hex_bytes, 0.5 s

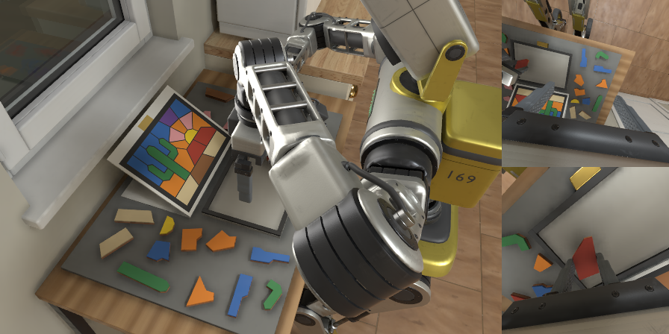R 51 771 743, 0 100 0, -66 0 -75, 40. L 14 509 447, 0 100 0, -33 0 -94, 110. Base. Camera 839, 0 75 66, 100 0 0

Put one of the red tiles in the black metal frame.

85C9EC8077E9803C91A91800800800800800800000800800800
